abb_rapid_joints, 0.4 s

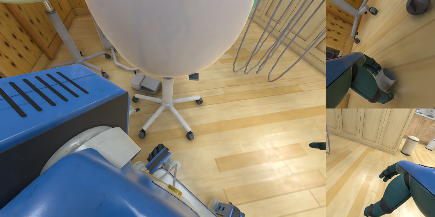R joints 59 77 -50 140 50 -95 129, 499 -212 444, 30 27 -91, 67 -74 0, 80, tips 15 -1 124, 21 94 125, 4 95 125. L joints -20 31 6 91 -7 -82 79, 244 571 22, -27 2 -96, -5 -100 0, 51, tips 15 -14 125, 21 -81 126, 4 -78 126. Torso joints 6. Base. Head 41 54. Camera 106 48 787, 44 38 -81, 66 -75 0
T_ROB_R: MoveAbsJ [58.7,77.4,-50.2,140.5,50.4,-95.4,128.6], vmax, fine, tool0;
T_ROB_R: g_MoveTo 80.2;
T_ROB_R: Set_thumb [14.9,-0.7,124.0];
T_ROB_R: Set_index [21.1,94.4,125.4];
T_ROB_R: Set_middle [3.9,94.6,125.4];
T_ROB_L: MoveAbsJ [-20.1,31.2,5.8,90.6,-6.6,-82.0,79.5], vmax, fine, tool0;
T_ROB_L: g_MoveTo 50.5;
T_ROB_L: Set_thumb [15.2,-13.7,124.6];
T_ROB_L: Set_index [21.1,-80.6,125.8];
T_ROB_L: Set_middle [3.9,-77.8,125.5];
Set_torso [6.4];
Set_base [0.0,0.0,0.0];
Set_head [41.2,54.4];

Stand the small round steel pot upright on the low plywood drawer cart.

T_ROB_R: g_MoveTo 79.9;
T_ROB_R: Set_thumb [15.0,-0.7,123.9];
T_ROB_R: Set_index [21.1,94.6,125.4];
T_ROB_R: Set_middle [4.0,94.3,124.8];
T_ROB_L: g_MoveTo 36.8;
T_ROB_L: Set_thumb [15.3,-20.1,124.6];
T_ROB_L: Set_index [21.1,-71.6,125.8];
T_ROB_L: Set_middle [3.9,-69.2,125.5];
